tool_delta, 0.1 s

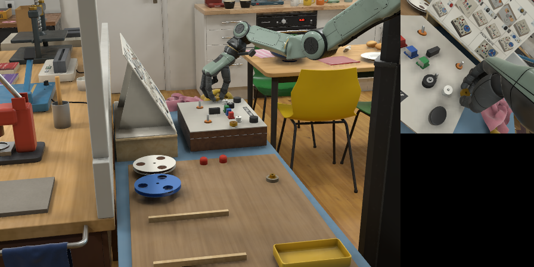R 50 558 1970, 0 100 0, -95 0 -31, 15, tips 19 38 148, 31 72 149, 7 72 149, -14 52 67. Base. Camera 656, -1 34 94, 100 2 0

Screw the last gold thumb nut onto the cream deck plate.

R500501500500500525485t502518495i498490497m500492497r500500500 B500500500
